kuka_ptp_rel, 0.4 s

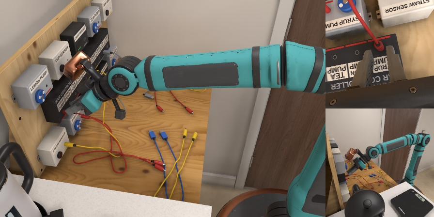R joints 26 -7 110 9 24 -11, 697 -291 167, 75 -29 -60, 36 93 0, 22. Camera 555 428 738, -13 -75 -65, -98 18 -1

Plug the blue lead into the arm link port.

PTP_REL {A1 0.05, A2 -0.59, A3 -0.11, A4 -0.17, A5 0.71, A6 0.17}
